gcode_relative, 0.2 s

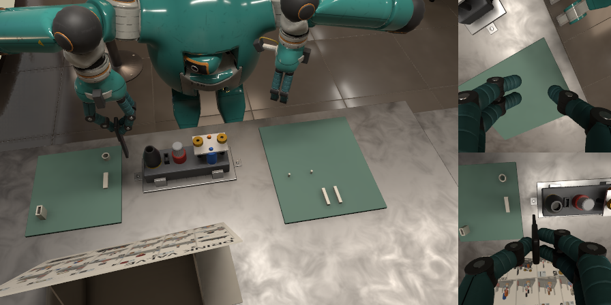R 473 -239 238, 0 0 -100, -1 100 0, 3, tips 0 -9 146, 12 11 146, -12 10 147. L 387 151 196, 0 0 -100, -86 52 0, 30, tips 0 24 145, 12 -23 146, -12 -23 147. Base. Camera 979 -81 821, -56 9 -82, 16 99 1

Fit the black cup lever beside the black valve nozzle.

T1 G91 G1 X-5.4 Y21.3 Z0.0 A0.0 B0.0 C0.0 S0.0
